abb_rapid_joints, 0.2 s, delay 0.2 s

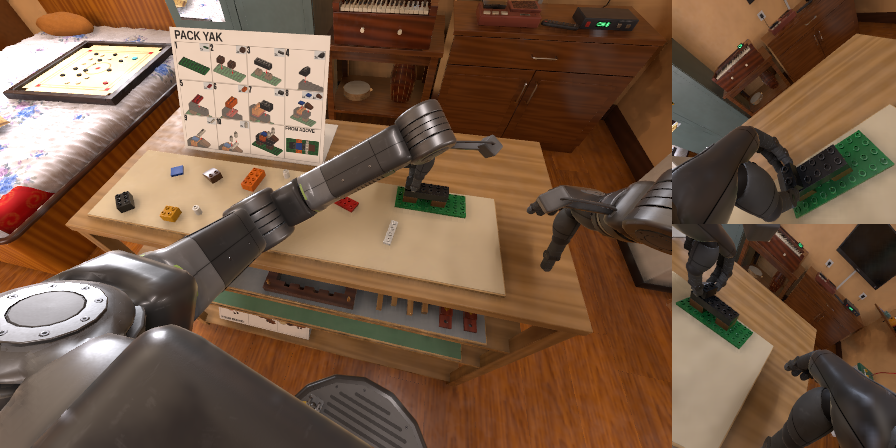R joints 99 47 -100 115 -123 63 -116, 501 -139 111, 0 0 -100, 97 24 0, 96, tips 15 -12 123, 21 106 124, 4 106 125, -13 107 122, -28 104 102. L joints 56 17 -46 96 16 -100 57, 571 104 78, 1 -1 -100, -97 -26 -1, 26, tips 15 -26 124, 23 -66 126, 6 -67 125, -10 -42 56, -22 -42 51. Torso joints 253. Base. Head 28 50. Camera 98 35 532, 51 30 -81, 47 -88 -4
T_ROB_R: MoveAbsJ [99.0,46.8,-100.2,115.0,-123.3,62.9,-115.7], vmax, fine, tool0;
T_ROB_R: g_MoveTo 96.0;
T_ROB_R: Set_thumb [15.0,-12.0,123.1];
T_ROB_R: Set_index [21.1,105.7,124.2];
T_ROB_R: Set_middle [4.0,106.2,125.3];
T_ROB_R: Set_ring [-12.5,106.7,121.6];
T_ROB_R: Set_little [-28.1,104.4,102.2];
T_ROB_L: MoveAbsJ [55.6,16.8,-45.7,95.6,16.1,-99.8,57.0], vmax, fine, tool0;
T_ROB_L: g_MoveTo 25.7;
T_ROB_L: Set_thumb [14.6,-25.9,124.5];
T_ROB_L: Set_index [23.1,-66.3,125.6];
T_ROB_L: Set_middle [5.6,-67.0,124.9];
T_ROB_L: Set_ring [-10.4,-41.9,56.3];
T_ROB_L: Set_little [-22.0,-41.8,50.8];
Set_torso [252.7];
Set_base [0.0,0.0,0.0];
Set_head [27.9,49.9];

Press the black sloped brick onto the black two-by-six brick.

T_ROB_R: MoveAbsJ [99.0,46.8,-100.2,114.9,-123.3,62.9,-115.8], vmax, fine, tool0;
T_ROB_R: Set_thumb [14.9,-11.9,123.1];
T_ROB_L: MoveAbsJ [54.8,16.8,-46.0,95.4,15.6,-99.0,57.2], vmax, fine, tool0;
T_ROB_L: g_MoveTo 10.8;
T_ROB_L: Set_thumb [16.6,-54.9,113.5];
T_ROB_L: Set_index [21.6,-50.5,120.9];
T_ROB_L: Set_middle [5.3,-54.3,120.0];
T_ROB_L: Set_ring [-10.4,-43.0,55.3];
T_ROB_L: Set_little [-21.3,-41.0,51.4];
Set_base [0.1,0.0,0.0];
